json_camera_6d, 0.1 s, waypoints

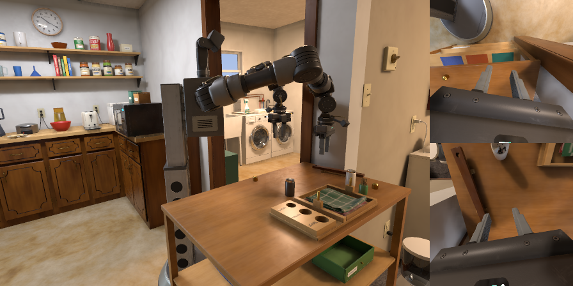R 494 34 1076, 4 97 22, -69 19 -70, 46. L 344 -41 1277, 4 98 21, 96 -10 26, 38. Base. Camera 1273, -4 -98 -21
{"right": {"position": [0.494, 0.034, 1.076], "rotation": [0.724, 0.122, -0.679, -0.688, 0.187, -0.701], "gripper": 0.046}, "left": {"position": [0.344, -0.041, 1.277], "rotation": [-0.278, -0.192, 0.941, 0.960, -0.096, 0.264], "gripper": 0.038}, "base": [0.000, 0.000, 0.000]}

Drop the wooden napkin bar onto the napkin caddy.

{"right": {"position": [0.573, 0.069, 1.091], "rotation": [0.718, 0.123, -0.685, -0.695, 0.185, -0.695], "gripper": 0.046}, "left": {"position": [0.344, -0.041, 1.278], "rotation": [-0.278, -0.193, 0.941, 0.960, -0.097, 0.264], "gripper": 0.038}, "base": [0.000, 0.000, 0.000]}
